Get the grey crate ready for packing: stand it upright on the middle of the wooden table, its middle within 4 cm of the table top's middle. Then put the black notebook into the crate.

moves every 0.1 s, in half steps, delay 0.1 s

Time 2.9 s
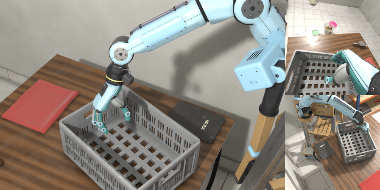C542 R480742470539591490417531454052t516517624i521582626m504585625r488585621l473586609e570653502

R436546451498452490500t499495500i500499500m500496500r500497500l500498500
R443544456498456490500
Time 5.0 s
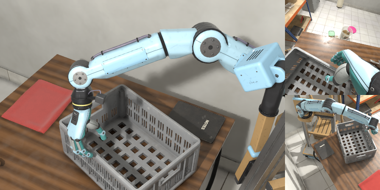C542 R468754462547588503438536430046t515518624i521578626m504580625r488578621l473580609e550678497

R503576495t500501500i500497500m500495500r500497500l500497500
R503574495t500499501i500496501m500496501r500495500l500495500
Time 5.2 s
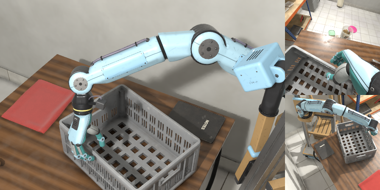C542 R468760461547588503438536430042t515520624i521576625m504577625r488577621l473579609e549681498

R504562497t500503500i500495500m500495500
R502544498t500502500i500498500m500499500
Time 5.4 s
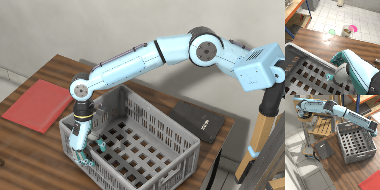C542 R469766461547588503438536430038t515521624i521573626m504574626r488573622l472575609e548683498

R502524500t501512498i500493498m500496499
Rt500501500i500499500m500499500
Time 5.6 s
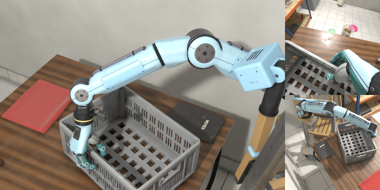C542 R468769461547588503438536430034t515523624i521571625m504573625r488572621l472574609e548684498

Rt500507499i500495499m500497500
Rt499497501i500501501m500499501r500499500l500498500
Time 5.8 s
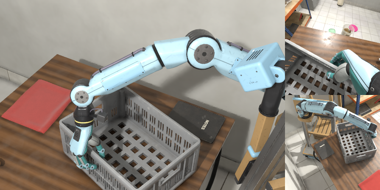C542 R468770461547588503438536430028t515527624i521568625m504571625r488572621l472574609e548684498

Rt499502500i500496500m500496500r500495500l500495500
Rt500502501m500495500l500495500
Ri500495500m500494500r500495500l500495500
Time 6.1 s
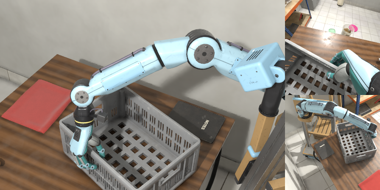C542 R468770461547588503438536430027t515527624i521567625m504569625r488570622l472571609e548684498

Rt500503500i500495500m500495500r500495500l500495500
Rt500504500i500495500m500495500r500495500l500495500
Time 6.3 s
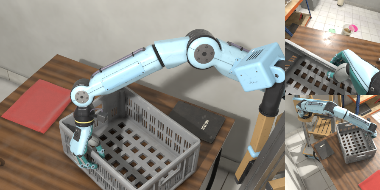C542 R468770461547588503438535430021t515529625i521564626m504565626r488566621l472568609e548684498

Rt500504500i501500500m500499500r500495500l500495500
Rt500504500i500501499r500495500l500495500
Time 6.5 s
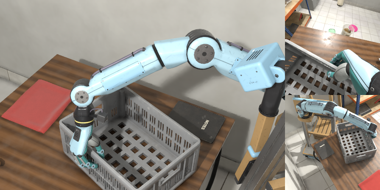C542 R468770461547588503438535430017t515532624i521563626m504564626r488563622l472565609e548684498

R504498499t500504500i500501500r500495500l500495500
Rt500504500r500500499l500495500
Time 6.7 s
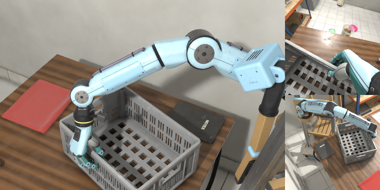C542 R468770461547588503438535430016t515534624i521564625m504565626r488562622l472561609e548684498

Rt500504500i500501500r500501499l500495500
Rt500504500l500495500
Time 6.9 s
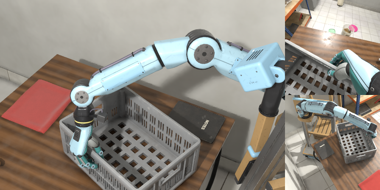C542 R468770461547588503438535430014t515536624i521565626m504565626r488563622l472559609e548684498

Rt500504500l501499500
Rt500504500l501500500
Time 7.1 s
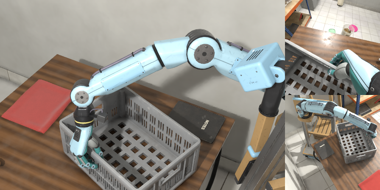C542 R468770461547588503438535430012t515538624i521565625m504565626r488563621l472558610e548684498

Rt500505500
Rt500507498i500497500m500497499l500503500
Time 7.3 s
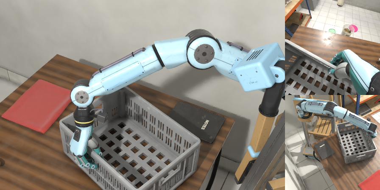C542 R469770461547588503438535430011t515539625i521565625m504565626r488564621l472559610e548684498

R502498500t502520491i499490497m500493497r500498499
Rt504532482i499483494m500489495r500496499l500501499
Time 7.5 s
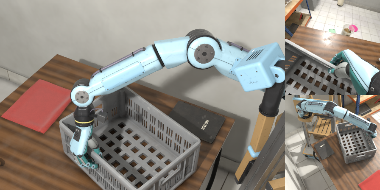C542 R469770461547588503438535430008t515541624i521564625m504564626r488564621l472561610e548684498

Rt504533481i499482493m500488495r500495499
R502486498502500498500l500499499
R500474498505500495500l500499500
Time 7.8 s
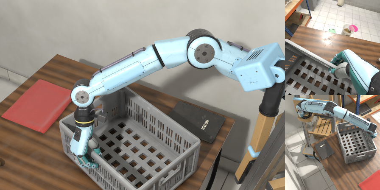C542 R469770461547588503438535430006t515542623i520562624m504564625r487563621l473560609e548684498

R500458498509498493500r501495498
R499444496511496490500t505532482r501494498
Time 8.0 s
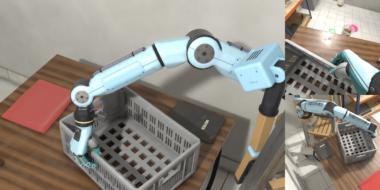C542 R468768461548588504439537430007t515542624i520563625m504564625r487563621l472560609e548684497

R502442498510496488500
R502448498510496488500
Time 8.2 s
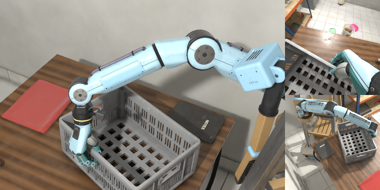C542 R468765461549587506440538430008t515542623i520563625m504566625r487564621l472560609e548684496

R502464500
R502472498509498491500
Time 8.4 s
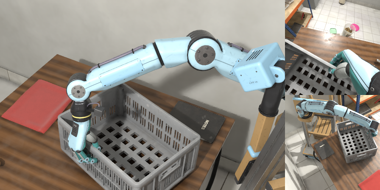C542 R468761461550586507441540430007t515542623i520563625m504566625r487564621l472560609e548684495

hold
hold
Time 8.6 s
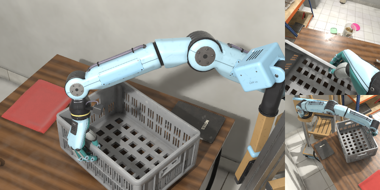C542 R468760461551586508442541430008t515542623i520563625m504566625r487564621l472560609e548684494

hold
hold
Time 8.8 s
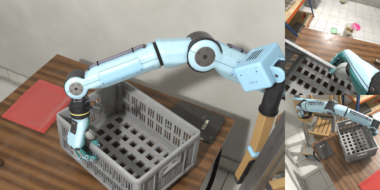C542 R468759461551586508442541430008t515542623i520563625m504566625r487564621l472560609e547684494

R502492500509500493500
R504492497511498490500
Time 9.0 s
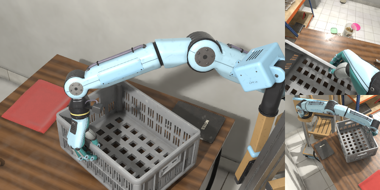C542 R468759461551585508442541430008t515542623i520563625m504566625r487564621l472560609e547684494

R505494495511492490500
R509494491509482493500
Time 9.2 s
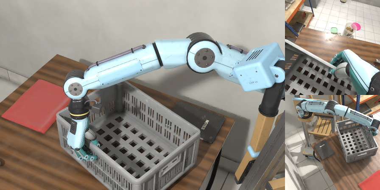C542 R468759461552585509443543430008t515542623i520563625m504566625r487564621l472560609e547685493

R512494488509468493500
R514492484507458493500t506531483m501485495r500494498l499499500
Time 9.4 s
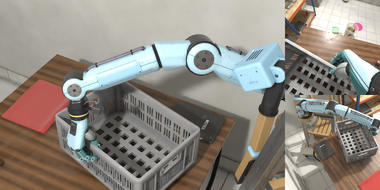C542 R469759460551585513448543426008t515542623i520564625m504566625r487564621l472560609e546686492

R517494481507450493500
R519494481507448493500
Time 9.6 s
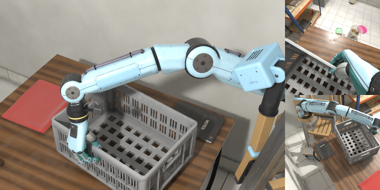C542 R470759459549585521461543418008t515542623i520563625m504566625r487565621l472560609e545689490

R520494483507446495500
R522494486507448495500
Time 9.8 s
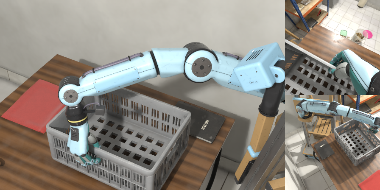C542 R471759458546585527471543415008t515542623i520563625m504566625r487565621l472560609e544691488

R525492494507448495500
R527492502507448495500
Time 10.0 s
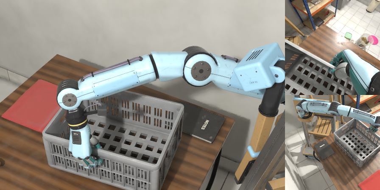C542 R473759458541585534487543410008t515542623i520563625m504566625r487565621l472560609e544692486

R529492506510448496500
R530492508510448496500
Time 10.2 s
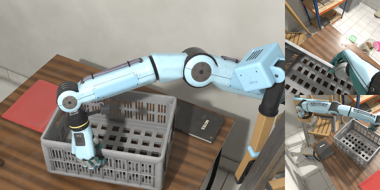C542 R474759458536585540500542409008t515542623i520563625m504566626r487565621l472560609e544692486

R530492509510448498500
R530492513508448499500
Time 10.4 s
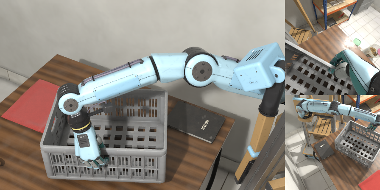C542 R476759459531584543510543410008t515542623i520563625m504566626r487565621l472560609e545691485

R527492520508448499500
R527492528508448499500
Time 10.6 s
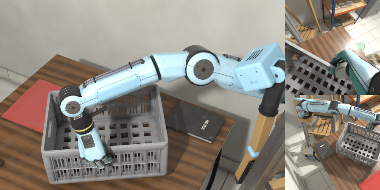C542 R478759461525585547523542412008t515542623i520563625m504566626r487565621l472560609e545688486

R526494534508448499500
R526492536508448501500t505530484r501493498l501500500
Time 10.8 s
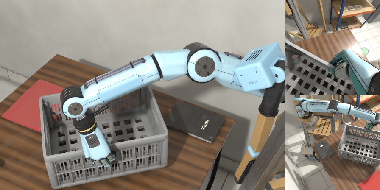C542 R480759464516585550539541418008t515542623i520563625m504566626r487565621l472560609e546687487

R526492538509448503500
R525492541509448503500
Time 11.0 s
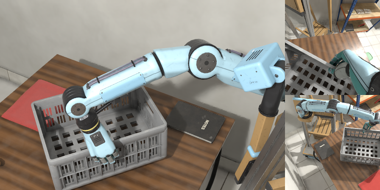C542 R481759467511585552547541422008t515542623i520563625m504566626r487565621l472561609e547684488

R522490547509448503500i500483494l500498499
R519492554509448503500
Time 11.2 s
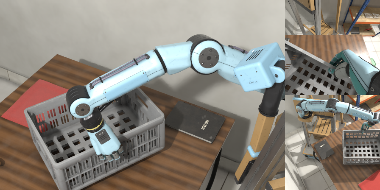C542 R483759471503585553558541430008t515542623i521563625m504566626r487565621l473561609e549681490

R515492558507448503500
R514494561507448505500
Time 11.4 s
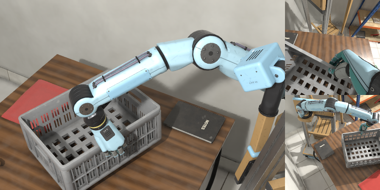C542 R484760477494585552570541442008t515542623i521563625m504566626r488565621l472561609e550679492

R511508557505450505500
R509524555505456505500
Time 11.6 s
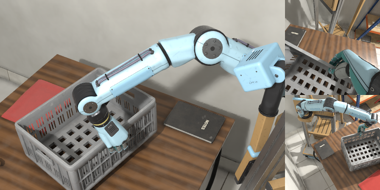C542 R484760481489585551576540449008t515542623i521563625m504566626r488565621l472561609e551676495

R505540542505466503500
R503544530502480502500
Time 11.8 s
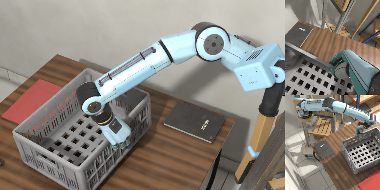C542 R484764485484586549582540458008t515542623i521563625m504566626r488565621l472561609e552676497

R500536514502490502500
R501532506497498505500t504523489i499488496m500489496r500495498
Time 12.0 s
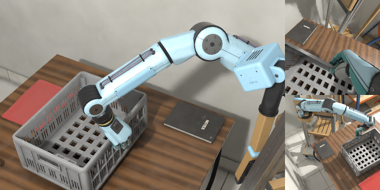C542 R484767486482586548584539461007t516542623i521563625m504565626r488564621l473560609e551678498

Rt501508497i500496499m500497499r500499500l500501500
Rt499500500i500501500m500501500r500502500
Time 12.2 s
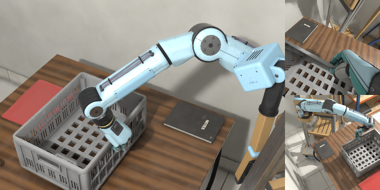C542 R484770487481587546583539461008t516541623i521563625m504565626r487564621l473560609e551678499

Rt499499500m500502500l500502500
Ri500501500m500502500r500502500l500502500
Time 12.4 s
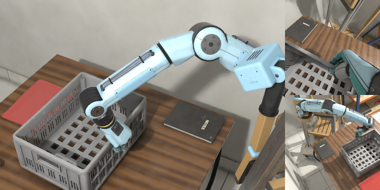C542 R484770487481586547583540461011t515540624i521564625m504566626r487565621l473561609e551678499

Rt500499500i500501500m500502500r500502500
Rt500497500i500503500m500504500r500504500l500503500
R502498500t500489500i500508500m500506500r500507500l499509500
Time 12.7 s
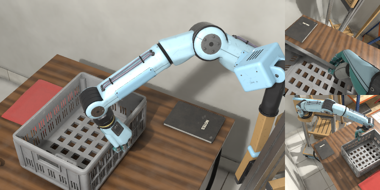C542 R484770487481586547583540461013t515539624i521565625m504568626r487567621l473563609e551678499

Rt500484500i500511500m500509499r500509500l500511501
Rt500482501i500513501m500510500r500511500l500513500
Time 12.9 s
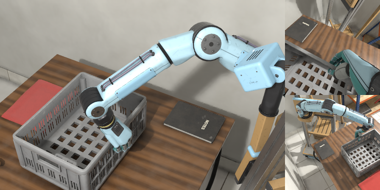C542 R484770487481586547583540461022t515534624i521569625m504571626r487571621l472568609e551678499

Rt500484501i500512501m500511500r500511500l501510500
Ri500507500m500506500r500507500l500508500
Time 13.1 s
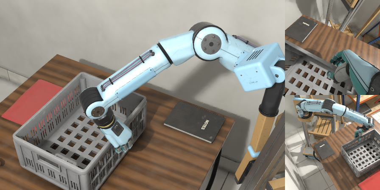C542 R484770487480586547583540461040t515522624i521578625m504578625r487578621l473576609e551678499

Ri500502500m500502500r500503500
R502494500i500499500m500498500r500499500
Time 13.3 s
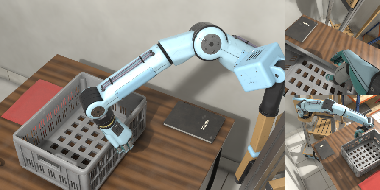C542 R484770487480586547583540461051t515516625i521582625m504582625r487582621l473581609e551678499

R502474500i500498500r500498500
R502446500i500497500m500498500
